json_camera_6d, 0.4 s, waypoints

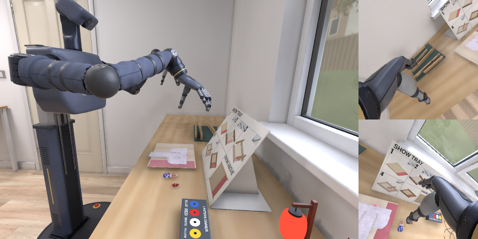R 61 -53 759, -2 97 24, 97 8 -23, 96, tips 15 -12 123, 21 106 124, 4 106 125, -13 107 122, -28 104 102. L -66 -249 1252, -2 97 24, -97 -8 23, 96, tips 15 12 123, 21 -106 124, 4 -106 125, -13 -107 122, -28 -104 102. Base. Camera 408, 2 -97 -24
{"right": {"position": [0.061, -0.053, 0.759], "rotation": [0.237, -0.225, 0.945, 0.971, 0.076, -0.226], "gripper": 0.096, "thumb": [0.015, -0.012, 0.123], "index": [0.021, 0.106, 0.124], "middle": [0.004, 0.106, 0.125], "ring": [-0.013, 0.107, 0.122], "little": [-0.028, 0.104, 0.102]}, "left": {"position": [-0.066, -0.249, 1.252], "rotation": [-0.237, 0.225, -0.945, -0.971, -0.075, 0.226], "gripper": 0.096, "thumb": [0.015, 0.012, 0.123], "index": [0.021, -0.106, 0.124], "middle": [0.004, -0.106, 0.125], "ring": [-0.013, -0.107, 0.122], "little": [-0.028, -0.104, 0.102]}, "base": [0.000, 0.000, 0.000]}

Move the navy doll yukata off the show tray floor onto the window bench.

{"right": {"position": [0.059, -0.053, 0.757], "rotation": [0.229, -0.226, 0.947, 0.973, 0.072, -0.218], "gripper": 0.096, "thumb": [0.015, -0.008, 0.124], "index": [0.021, 0.101, 0.125], "middle": [0.004, 0.101, 0.125], "ring": [-0.013, 0.102, 0.122], "little": [-0.028, 0.101, 0.104]}, "left": {"position": [-0.067, -0.246, 1.249], "rotation": [-0.237, 0.225, -0.945, -0.971, -0.075, 0.226], "gripper": 0.088, "thumb": [0.015, 0.002, 0.124], "index": [0.021, -0.096, 0.125], "middle": [0.004, -0.095, 0.125], "ring": [-0.013, -0.096, 0.122], "little": [-0.028, -0.096, 0.106]}, "base": [0.000, 0.000, 0.000]}
